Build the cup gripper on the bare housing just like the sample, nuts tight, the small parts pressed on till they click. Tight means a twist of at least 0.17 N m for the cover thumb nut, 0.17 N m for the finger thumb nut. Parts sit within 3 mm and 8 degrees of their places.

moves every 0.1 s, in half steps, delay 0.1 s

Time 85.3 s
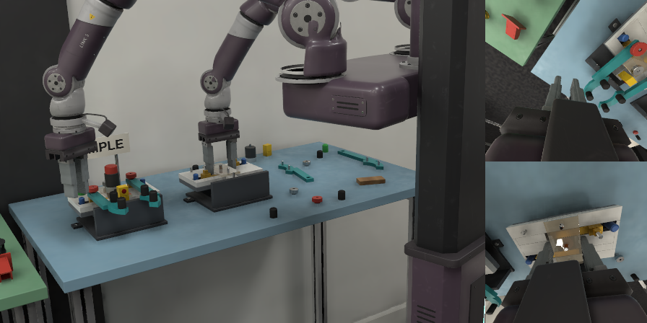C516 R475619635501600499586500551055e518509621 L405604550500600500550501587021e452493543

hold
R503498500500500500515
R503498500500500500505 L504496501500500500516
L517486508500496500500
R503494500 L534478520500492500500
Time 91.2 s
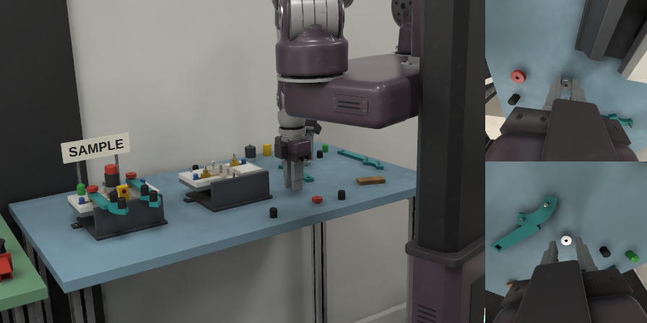C516 R536629690500600500500500600037e553510662 L521631628500600500448500586021e522507604

L455434511500448500500
L441440517500436500500
L428450519500432500500
L422456521500432500500
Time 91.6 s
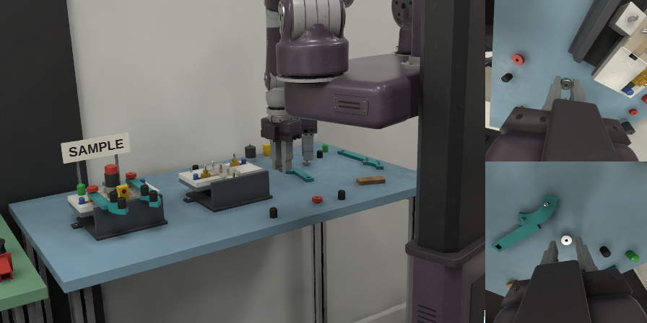C516 R536629690500600500500500600037e553510662 L513618631500600501422500563021e516497602

L415462523499436501500
L408468527499440501500
L401476529500448500500
L397484530501458501500
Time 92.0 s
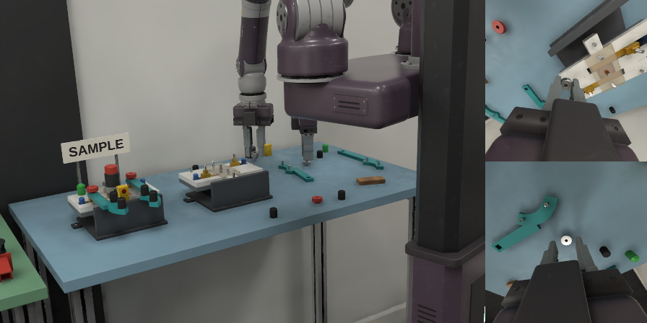C516 R536629690500600500500500600037e553510662 L496610636500600500402500521021e505494600

L400496527501472501500
L411506524501486501500
L438516517
L465520510500502503500
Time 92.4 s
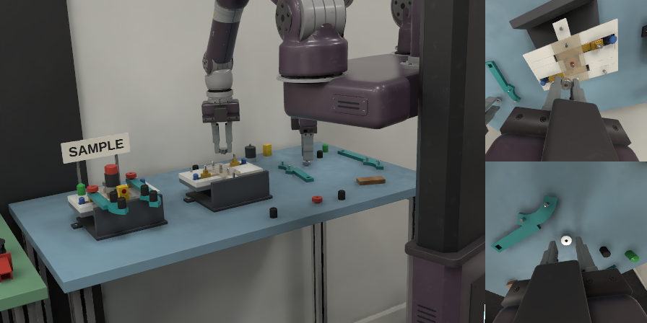C516 R536629690500600500500500600037e553510662 L475609643501600500400501499021e494500600

L486514503
hold
L500500497
hold
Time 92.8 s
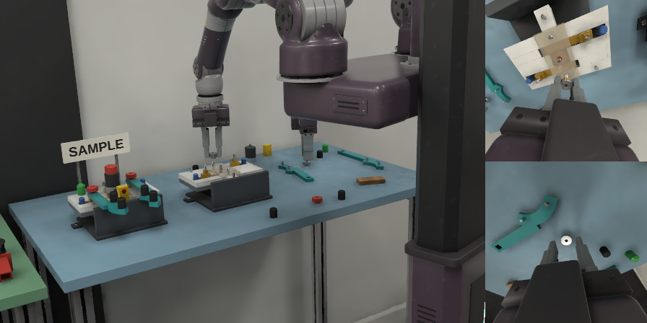C516 R536629690500600500500500600037e553510662 L471612644500600500400500499021e491505600

hold
hold
L500500497
L499504496
L497506497
